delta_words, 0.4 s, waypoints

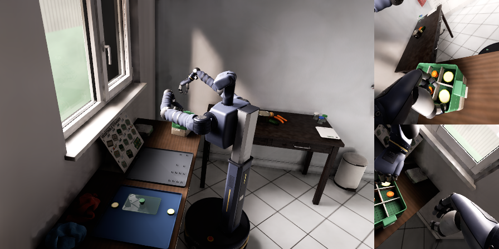R 15 830 2261, 0 100 0, -99 0 -16, 14, tips 15 32 125, 21 61 125, 4 61 126, -12 62 122, -28 63 109. L -33 952 2017, -10 99 -4, -91 -11 -40, 30, tips 15 -15 124, 15 -77 125, 6 -44 71, -10 -41 63, -22 -40 57. Base. Camera 1119, 2 45 89, 100 -5 0

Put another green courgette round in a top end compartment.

R right 0 close 1t500500500m500500500r500500500l500500500 L up 29 away 1 tipaway 0 close 1t500500500i500500500m500500503r500500502l500500502 B500500500
